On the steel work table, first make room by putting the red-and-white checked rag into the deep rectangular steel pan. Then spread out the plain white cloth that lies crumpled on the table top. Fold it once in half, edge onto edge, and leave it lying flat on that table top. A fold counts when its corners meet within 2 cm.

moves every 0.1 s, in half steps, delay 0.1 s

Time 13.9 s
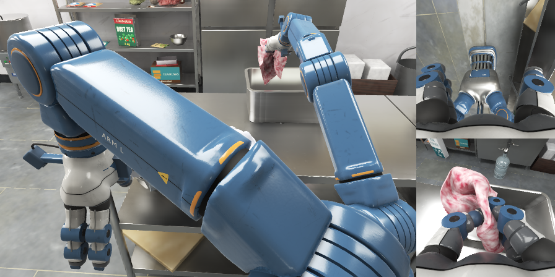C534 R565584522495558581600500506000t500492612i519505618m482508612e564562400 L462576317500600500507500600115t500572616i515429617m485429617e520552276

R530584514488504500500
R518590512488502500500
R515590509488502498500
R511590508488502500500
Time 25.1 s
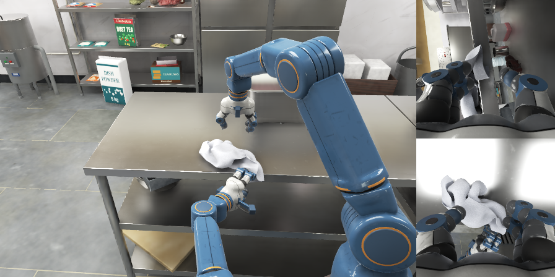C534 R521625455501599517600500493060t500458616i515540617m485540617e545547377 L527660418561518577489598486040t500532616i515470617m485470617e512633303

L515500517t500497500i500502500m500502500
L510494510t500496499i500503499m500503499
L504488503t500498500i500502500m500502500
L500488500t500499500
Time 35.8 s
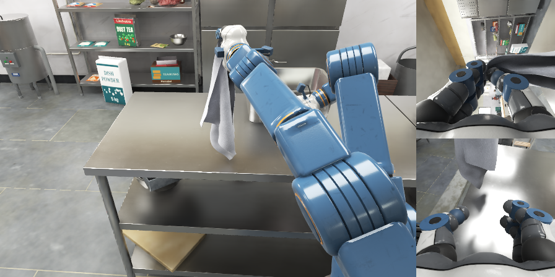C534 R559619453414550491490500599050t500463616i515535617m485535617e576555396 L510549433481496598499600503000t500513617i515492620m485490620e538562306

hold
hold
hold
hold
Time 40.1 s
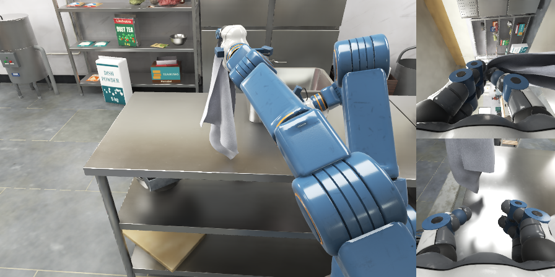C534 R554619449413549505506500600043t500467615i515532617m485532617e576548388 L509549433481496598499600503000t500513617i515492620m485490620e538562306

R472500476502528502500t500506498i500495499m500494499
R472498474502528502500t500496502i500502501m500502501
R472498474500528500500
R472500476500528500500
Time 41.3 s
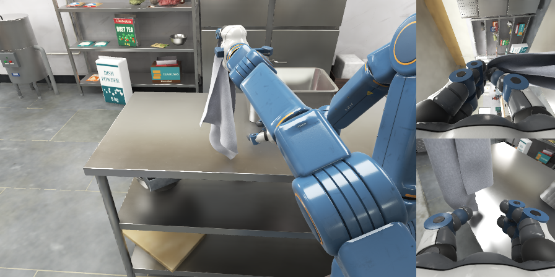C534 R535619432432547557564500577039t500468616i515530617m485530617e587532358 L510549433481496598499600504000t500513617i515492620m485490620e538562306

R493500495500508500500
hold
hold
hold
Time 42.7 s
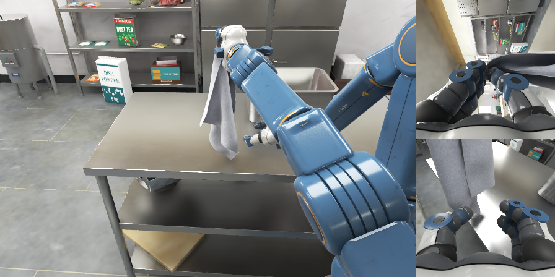C534 R533620431436547562570500572040t500468616i515530617m485531617e587532356 L509549433479496598499600504000t500513617i515492620m485490620e539561306

R503498517502500502500 L502502500498476500500
R504500521502498502500 L502502500500472500500
R505500525502498502500 L504496501502468500500e543504519
R503498527504500503500 L502500500500464500500
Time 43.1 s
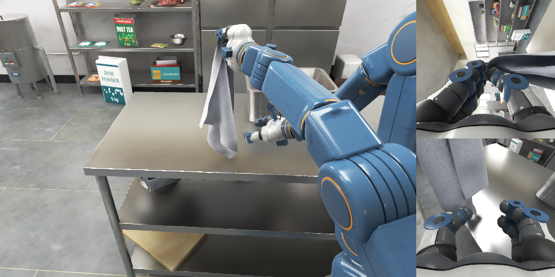C534 R534620435435545561569500572040t500468616i515530617m485531617e586532359 L510548434462496592498600504000t500513617i515492620m485490620e546560308

R505498527504500503500 L502502500498466500500
R506498524 L502500500500470500500
R502498519502498502500 L502500500500474500500
R501498515 L502498498500480500500
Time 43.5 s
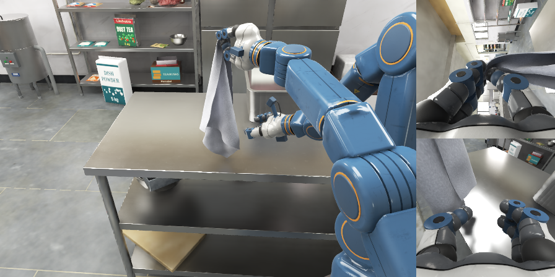C534 R534619441434543562569500573040t500468616i515530617m485531617e584533363 L510549434441496581498600503000t500513617i515492620m485490620e554565314

R502500511 L500500498500488498500
L500500500502494500500
hold
L500498500500500500500
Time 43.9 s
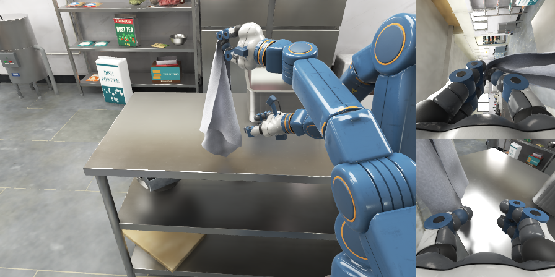C534 R535619443434542562568500573040t500468616i515530617m485531617e583534365 L510549434435496576498600503000t500513617i515492620m485490620e556571319

L500498498
hold
hold
hold
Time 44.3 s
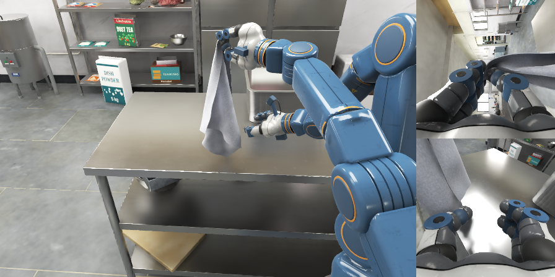C534 R535619442434542562568500573040t500468616i515530617m485531617e583534365 L510549434435497576498600503000t500513617i515492620m485490620e556570318

hold
hold
hold
hold
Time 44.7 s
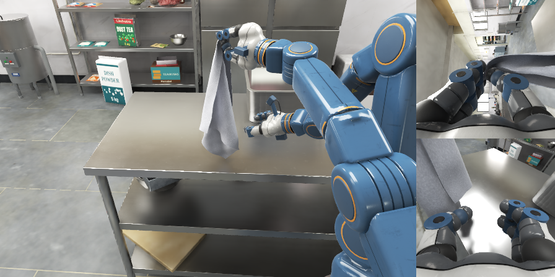C534 R535619442434542562568500573040t500468616i515530617m485531617e583534365 L510549434435497576498600503000t500513617i515492620m485490620e556570318

hold
hold
hold
hold
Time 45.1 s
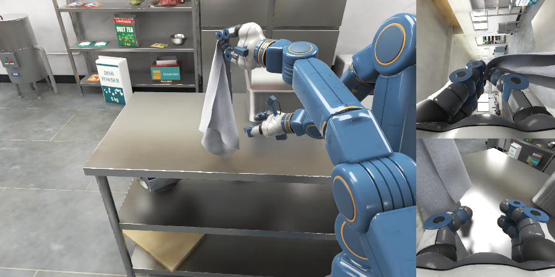C534 R535619443434542562568500573040t500468616i515530617m485531617e583534365 L510549434435497576498600503000t500513617i515492620m485490620e556570318

hold
hold
hold
hold
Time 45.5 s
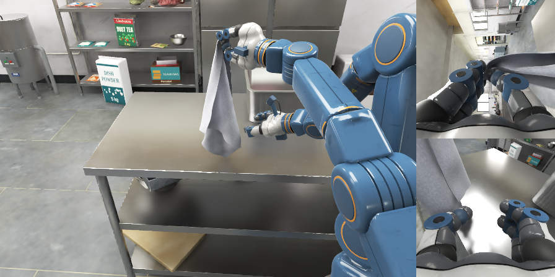C534 R535619443434542562568500573040t500468616i515530617m485531617e583534365 L510549434435497576498600503000t500513617i515492620m485490620e556570318

hold
hold
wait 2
R484498499
R470500496
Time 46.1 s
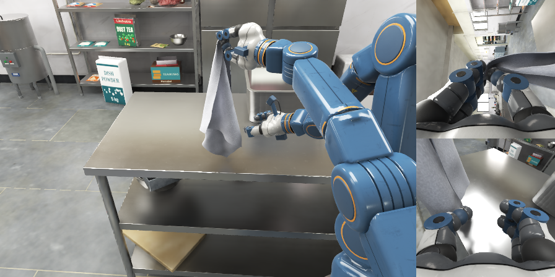C534 R534619443434542562568500573040t500468616i515530617m485531617e583534365 L510549434435497576498600503000t500513617i515492620m485490620e556570318

R471500492
R476500489
R480498488
R480500488
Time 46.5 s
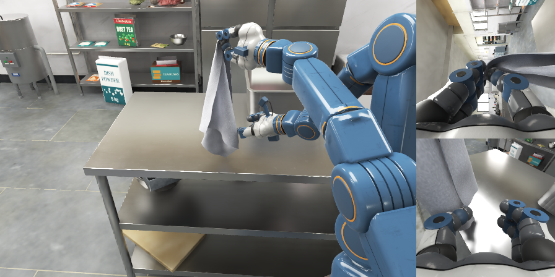C534 R528619441434542562568500573040t500468616i515530617m485531617e582534365 L510549434435496576498600503000t500513617i515492620m485490620e556570318

R482500490
R482500490
R482498490
R481498492
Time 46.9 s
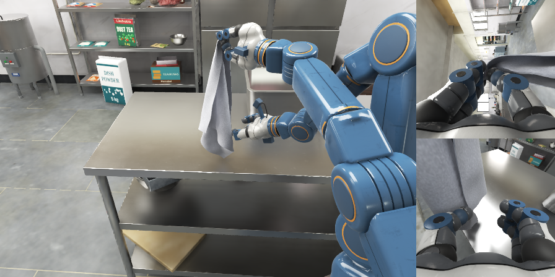C534 R524619438434542562568500573040t500468616i515530617m485531617e582534365 L510549434435497576498600503000t500513617i515492620m485490620e556570318

R481500492
R483500493
R483500493
R483500493
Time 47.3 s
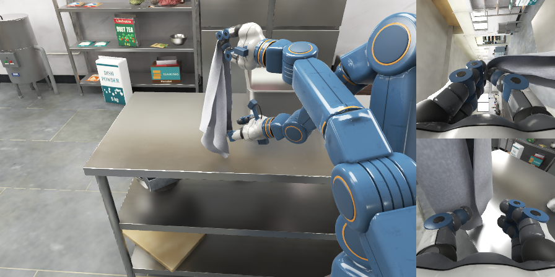C534 R520619437434542562568500573040t500468616i515530617m485531617e581534365 L510549434435497576498600503000t500513617i515492620m485490620e556570318

hold
hold
R500498500
hold
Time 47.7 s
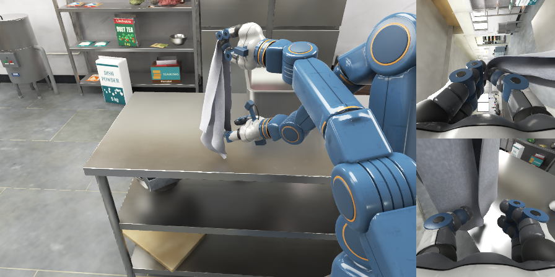C534 R518619436434542562568500573040t500468616i515530617m485531617e580534365 L510549434435497576498600503000t500513617i515492620m485490620e556570318

hold
hold
hold
R500500498
hold
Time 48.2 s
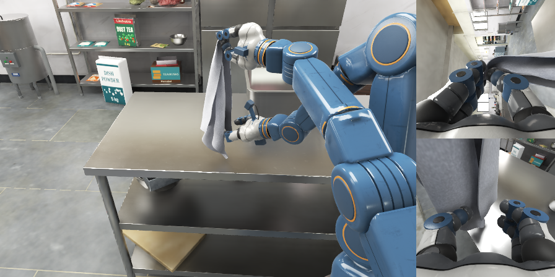C534 R518619436434542562568500573040t500468616i515530617m485531617e581534365 L510549434435497576498600503000t500513617i515492620m485490620e556570318

hold
hold
hold
hold
hold
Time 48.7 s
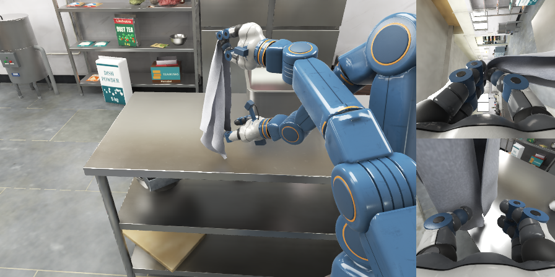C534 R518619436434542562568500573040t500468616i515530617m485531617e581534365 L510549434435497576498600503000t500513617i515492620m485490620e556570318

hold
hold
hold
R495500505
R492498509t500502500i500498500m500498500
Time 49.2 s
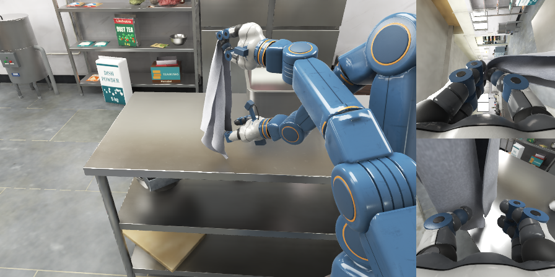C534 R518619436434542562568500573040t500468616i515530617m485531617e581534365 L510549434435497576498600503000t500513617i515492620m485490620e556570318

R488498510t500503499i500499500
R484500509t500507498i500495499m500495499
R485500505t500504500i500496500m500496500
R487500504t500505499i500496499m500496499
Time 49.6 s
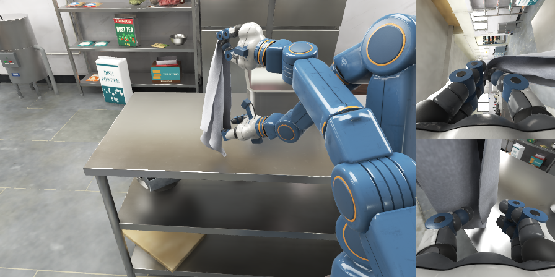C534 R515619438434542562568500573035t500471615i515529617m485529617e579535367 L510549434435496576498600503000t500513617i515492620m485490620e556570318

R493498503t500512495i500490496m500490496
Rt500500501i500500501m500500501
Rt500505498i500496499m500496499
R500500500t500497503i500502502m500502502
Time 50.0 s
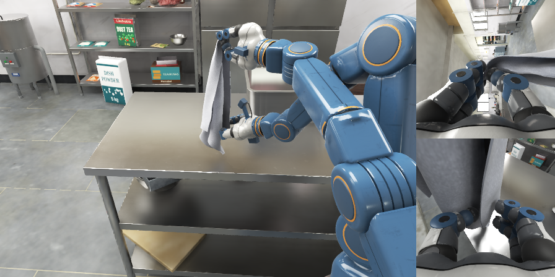C534 R513619439434542562568500573020t500479613i515522615m485522615e578535367 L510549434435497576498600503000t500513617i515492620m485490620e556570318

R496500501t500499500i500500501m500500501
R494500501t500505498i500496498m500496498
Rt500501501i500497501m500497501
Rt500503499i500497499m500497499
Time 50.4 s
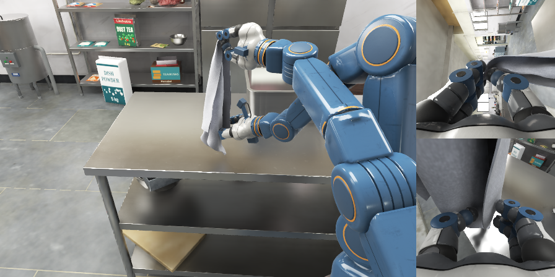C534 R513619439434542562568500573022t500478614i515523617m485523617e578535368 L510549434435497576498600503000t500513617i515492620m485490620e556570318

Rt500509495i500491496m500491496
Rt500518488i500484491m500484491
Rt500514491i500488493m500487493
Rt500492506i500506504m500506504
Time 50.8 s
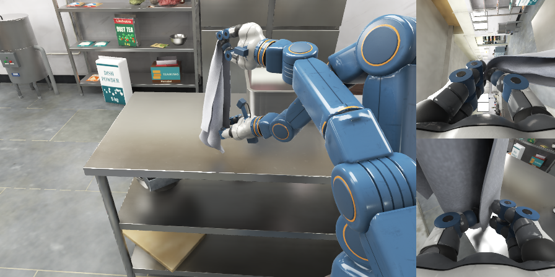C534 R512619439434542562568500573005t500487610i515514613m485514613e578535368 L510549434435497576498600503000t500513617i515492620m485490620e556570318

Rt500493506i500505504m500505504
Rt500500502i500499501m500500501
Rt500510493i500491495m500491495
R498500498t500509494m500492496
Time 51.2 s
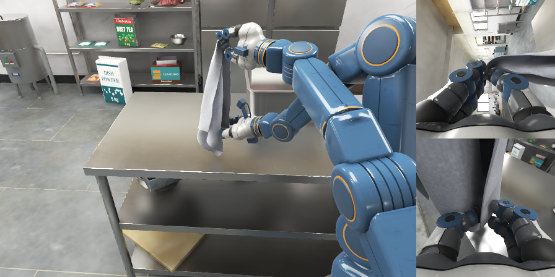C534 R512619439434542562568500573005t500487612i516514614m485514614e578535368 L510549434435497576498600503000t500513617i515492620m485490620e556570318

Rt500492505i500506504m500507504
Rt500495504i500504503m500505503
Rt500500501i500500501m500500501
Rt500510493i500491495m500491495
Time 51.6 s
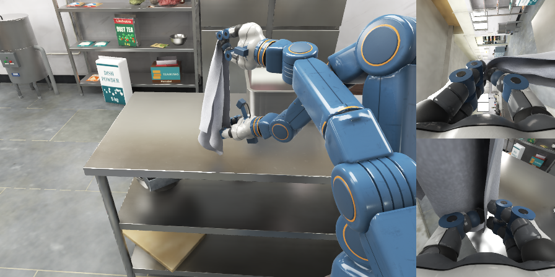C534 R512619439434542562568500573002t500488612i516513615m485513615e578535368 L510549434435497576498600503000t500513617i515492620m485490620e556570318

Rt500513491i500489493m500489493
Rt500511491i500490493m500490493
R498498498t500509494i499491494m500492495
Re507502504
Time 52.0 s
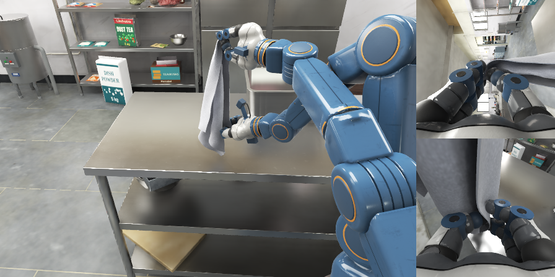C534 R512619439434542562568500573000t500494609i517509613m484508612e578535368 L510549434435497576498600503000t500513617i515492620m485490620e556570318

R498500498t500508494
Rt500509493i498490494m501492495
hold
hold
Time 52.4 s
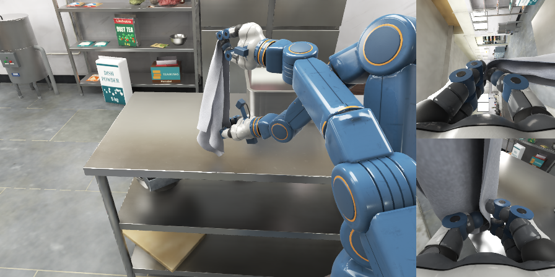C534 R512619438434542562568500573000t500494609i517509613m484508612e579535368 L510549434435497576498600503000t500513617i515492620m485490620e556570318

Rm501491494
hold
Rt500510492i498490493
hold
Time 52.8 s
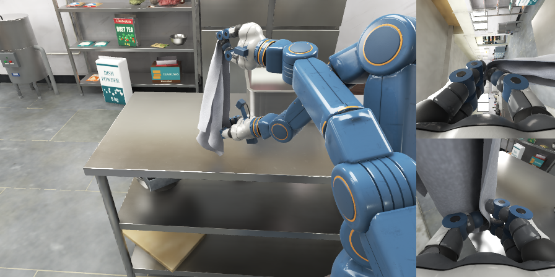C534 R512619438434542562568500573000t500494610i517508613m484507613e579535368 L510549434435497576498600503000t500513617i515492620m485490620e556570318

hold
hold
hold
hold
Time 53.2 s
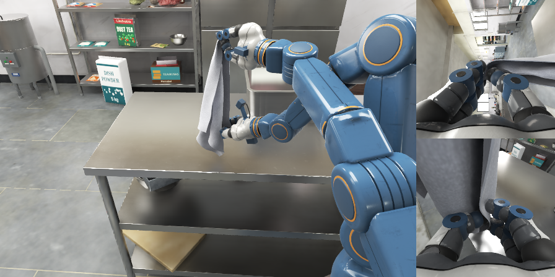C534 R512619438434542562568500573000t500494610i517508613m484507613e579535368 L510549434435497576498600503000t500513617i515492620m485490620e556570318

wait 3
R498498512502498500500 L492500500500502500500
R497494526504496501500 L482500500
R495492538504494501500 L471500500500504500500
R491490545504490501500 L467500500500506500500
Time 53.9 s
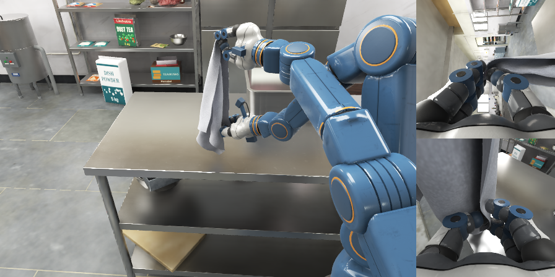C534 R511619441433541561567499574000t500494610i517508613m484507613e577536369 L508549434435496576498600503000t500513617i515492620m485490620e555571319

R486488550506488501500 L462500497500508500500
R483486558508488500500 L458504496500508500500
R476484560513486498500 L456504495500508500500
R471480564515486499500 L454508497498510500500
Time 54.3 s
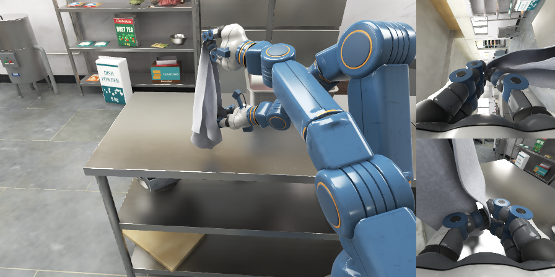C534 R508616452428539557561496579000t500494610i517508613m484507613e571538374 L500549433440496580498600503000t500513617i515492620m485490620e549571317

R466476567515486497500 L452510495498510498500
R462474568517484495500 L450512494498510498500
R456470567521484496500i498489493 L451514492498510500500
R452468568524486494500 L451520492498510500500
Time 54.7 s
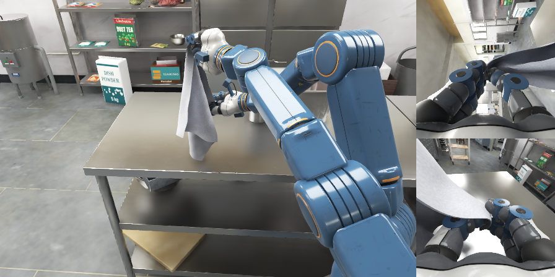C534 R501612467422534552550485585000t500494610i517508613m484507613e563544382 L489551432446498584499600502000t500513617i515492620m485490620e542574316

R448468565526488493500 L453522491498508500500
R445466561528488493500m501490493 L455524491496504497500
R444462558530490492500 L459530492495500497500
R442462556533492490500 L459534490
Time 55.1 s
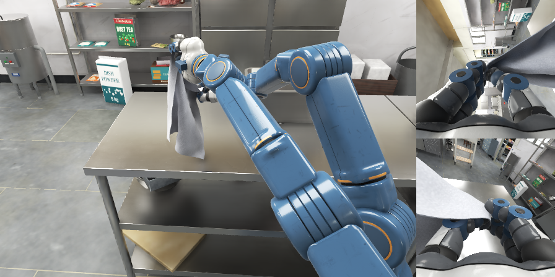C534 R489605482418529549540466585000t500494610i517508614m484507613e554553389 L479556430450500587500600500000t500513617i515492620m485490620e535578315

R439462549533494490500t500511491i498489492 L465532489496500497500
R440460543533496490500 L468534488495500497500
R442460535533498490500 L473538491493500496500
R443464530533500488500 L478538489493500496500
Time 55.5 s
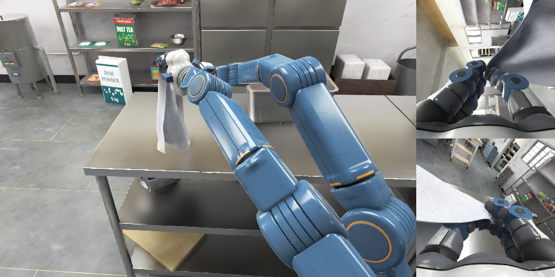C534 R475597493417523551531444577000t500494610i517508614m484507613e546563395 L470564428450504587502600496000t500513617i515492620m485490620e530581313

R443466521531500488500 L482538490495500497500
R446466516529500489500 L484534489495500497500
R453470513527500489500 L489534492495500497500
R460476508522500490500 L491530492495500497500
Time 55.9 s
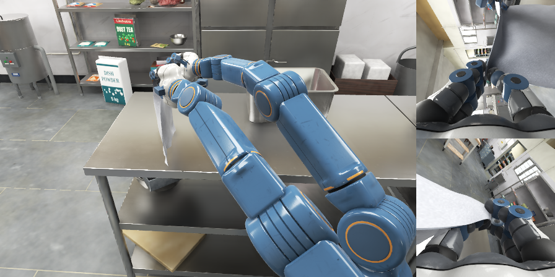C534 R463589498419519555524425562000t500494610i517508614m484507613e538573398 L466572426450510586505600492000t500513617i515492620m485490620e526580310

R465480501520500492500 L495524493495500497500
R472484499516502493500 L497518493496500497500
R484490497509502498500 L501510496
hold
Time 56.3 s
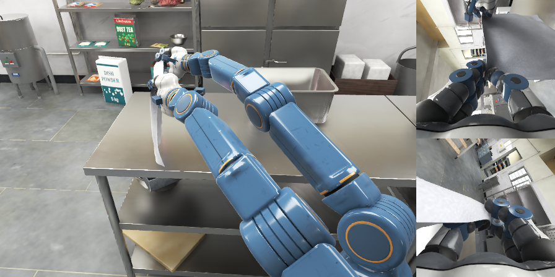C534 R455585499420516558518415549000t500494610i517508614m484507613e534580399 L464578425450514586507599488000t500513617i515492620m485490620e524579308

hold
hold
hold
hold
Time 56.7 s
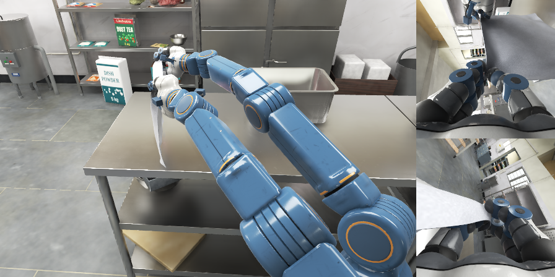C534 R454585499420515558519414548000t500494610i517508614m484507613e534580399 L464579424451514586507599488000t500513617i515492620m485490620e524579308

R502498502
hold
R502500500
hold
